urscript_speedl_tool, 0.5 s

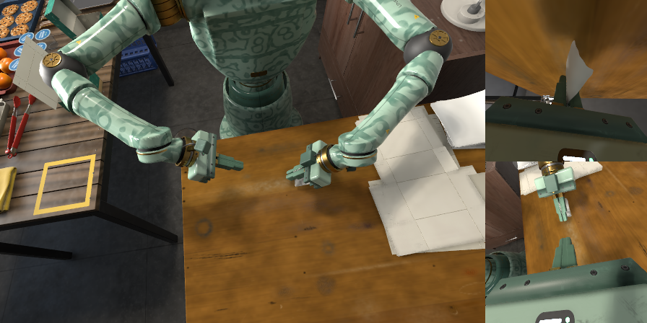R -77 587 264, 78 63 0, 0 1 -100, 0. L 64 685 271, -64 77 3, -18 -11 -98, 3. Camera 713, -10 90 42, 99 11 0

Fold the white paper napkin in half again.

speedl(in_tool([0.000, 0.000, 0.000, 0.00, 0.00, 0.00]), a=5) # right
rq_move(255) # right
speedl(in_tool([-0.024, 0.008, -0.001, 0.00, 0.00, 1.54]), a=5) # left
rq_move(252) # left
